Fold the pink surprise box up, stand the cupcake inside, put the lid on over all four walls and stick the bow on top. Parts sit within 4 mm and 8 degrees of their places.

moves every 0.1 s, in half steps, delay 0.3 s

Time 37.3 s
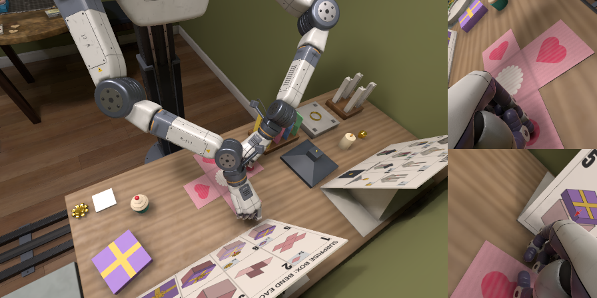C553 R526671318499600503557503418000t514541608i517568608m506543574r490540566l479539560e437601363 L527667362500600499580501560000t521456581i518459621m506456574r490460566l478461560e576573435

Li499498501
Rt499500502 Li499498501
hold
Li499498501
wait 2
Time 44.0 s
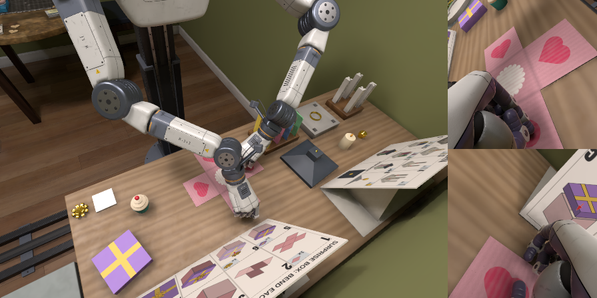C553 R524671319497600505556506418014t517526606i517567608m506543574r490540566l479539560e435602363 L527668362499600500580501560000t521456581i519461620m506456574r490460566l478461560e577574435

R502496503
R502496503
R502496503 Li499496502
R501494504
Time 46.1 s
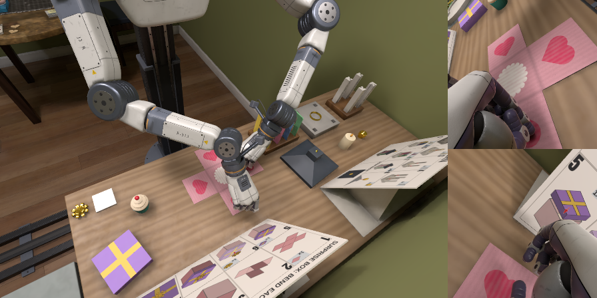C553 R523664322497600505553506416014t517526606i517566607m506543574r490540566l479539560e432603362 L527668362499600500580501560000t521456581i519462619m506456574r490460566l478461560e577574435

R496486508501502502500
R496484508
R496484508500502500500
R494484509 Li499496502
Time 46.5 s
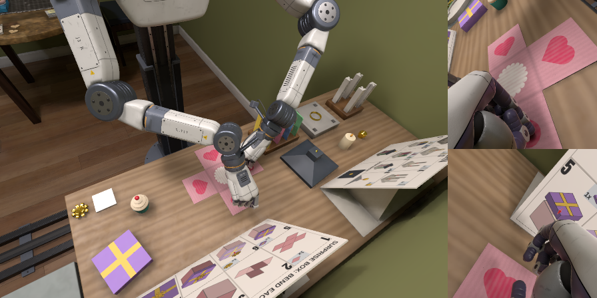C553 R523661324497600505552506415014t517526606i517568608m506543574r490540566l479539560e431604363 L527668362499600500580501560000t521456581i519462619m506456574r490460566l478461560e577574435

R493484512
R492484513
R494484513
R494486513
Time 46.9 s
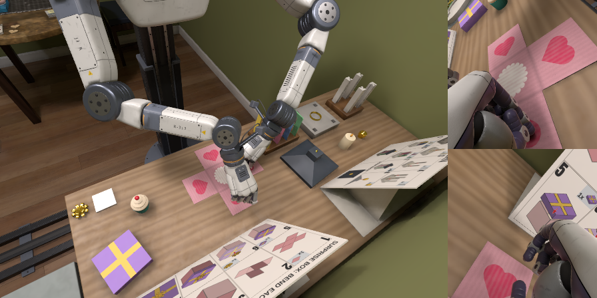C553 R521657326497600505551506414014t517526606i517568608m506543574r490540566l479539560e429604363 L527668362499600500580501560000t521456581i519462619m506456574r490460566l478461560e577574435

R494488513e491498497
R492490513
R490490514
R490492514
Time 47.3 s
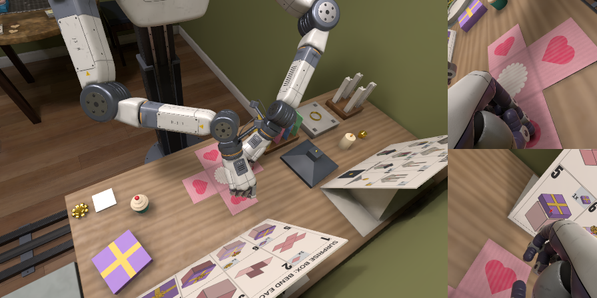C553 R520654328498600505551506414014t517526606i517568608m506543574r490540566l479539560e427605363 L527668362499600500580501560000t521456581i519462619m506456574r490460566l478461560e577574435

R494496509
hold
hold
R493498507499500498500
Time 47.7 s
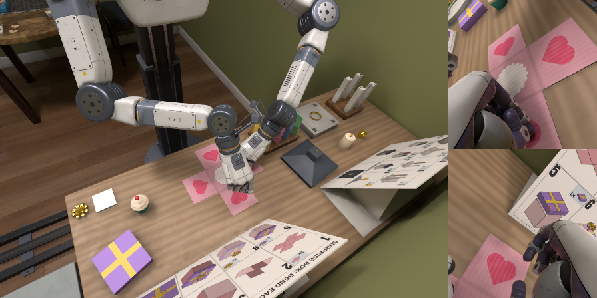C553 R518652331497600505551506414014t517526606i517568608m506543574r490540566l479539560e424605363 L527668362499600500580501560000t521456581i519462619m506456574r490460566l478461560e576574435

R483496518496500498500 Li499497502
R469494533492500496500
R461492542489500495500
R455490551487500492500 L501506502i499496502
R454492557487498492500 L501506504i499495502
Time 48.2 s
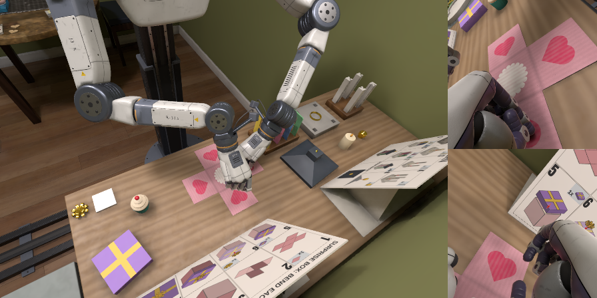C553 R517652333498600504551504414014t517526606i517568608m506543574r490540566l479539560e422606364 L527668362499600500580501560000t521456581i519462619m506456574r490460566l478461560e576573435

R452496558485498491500e435516526 L498506508
R454500557485498491500 L494506513
R454502561485498491500 L492506517
R455502563487500492500 L492506520
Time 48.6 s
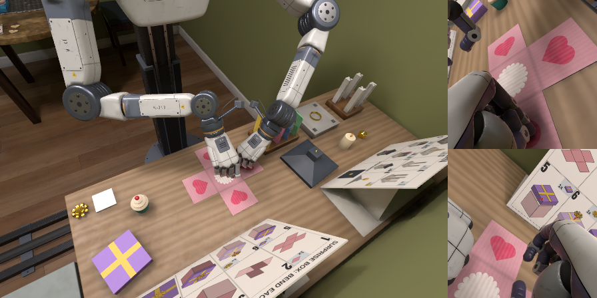C553 R508650342503600496551495414014t517526606i517568608m506543574r490540566l479539560e411610369 L527668362500600500580501560000t521456581i519462620m506456574r490460566l478461560e576573435

R456502565487500492500 L490508521i499496502
R455502563486500493500e447502535 L487508523
R455504563485498491500 L485508524i499497502
R457506562485498491500 L486508526
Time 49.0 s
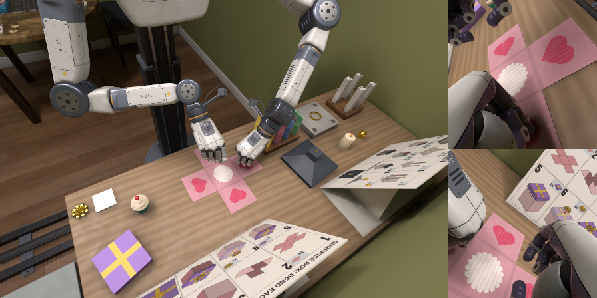C553 R499649353510598486551483416014t517526606i517568608m506543574r490540566l479539560e398613375 L526668364500600499580501560000t521456581i519461620m506456574r490460566l478461560e577573436

R461512564486498490500 L488508525
R463516567486500490500e460502541 L486508526
R465524566485500491500 L486508526e503494501
R466528565485500491500 L488508525i499496502
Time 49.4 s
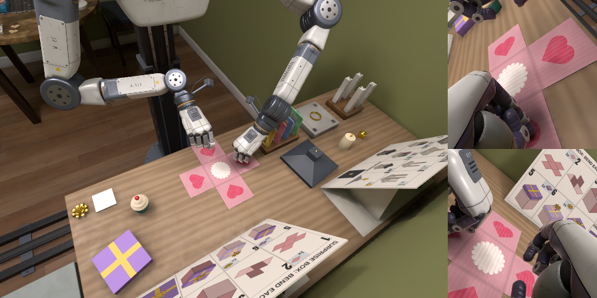C553 R491650365516596476551471419014t517526606i517568608m506543574r490540566l479539560e388613383 L524668367500600499580501560000t521456581i519462620m506456574r490460566l478461560e578572437

R471536562486498493500 L488508522i499495502
R478544558486498493500 L488508522
R485554550485498491500 L490508521
R491562544486498490500e509510525 L492508517i499495503
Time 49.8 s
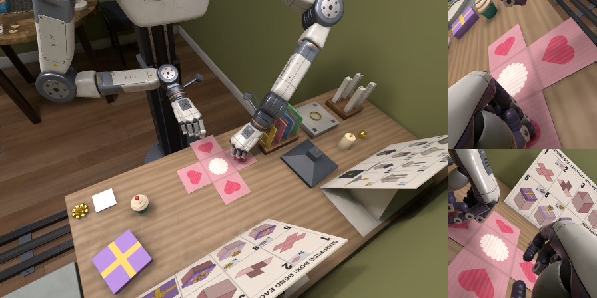C553 R484654378522591466549460422014t517526606i517568608m506543574r490540566l479539560e380613391 L522668371500600499580501560000t521456581i519462620m506456574r490460566l478461560e579570438

R496560531487498492500 L494508513
R503552515490500492500 L498508511i499495502
R505540504492500496500
R507530500495500496500 Li499494502
